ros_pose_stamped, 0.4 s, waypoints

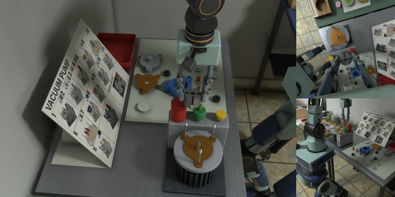R 447 60 264, 0 -1 -100, 98 -18 0, 44. Base. Camera 602 641 873, -4 -68 -73, -100 9 -2
pose: {position: {x: 0.4470, y: 0.0603, z: 0.2637}, orientation: {x: 0.769, y: 0.640, z: -0.004, w: 0.001}}
gripper: {position: 0.0441}
base: {forward: 0.0000, left: 0.0000, turn_left: 0.000}

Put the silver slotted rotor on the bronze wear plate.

pose: {position: {x: 0.4431, y: 0.1309, z: 0.2537}, orientation: {x: 0.770, y: 0.638, z: 0.000, w: 0.001}}
gripper: {position: 0.0343}
base: {forward: 0.0004, left: 0.0000, turn_left: 0.000}
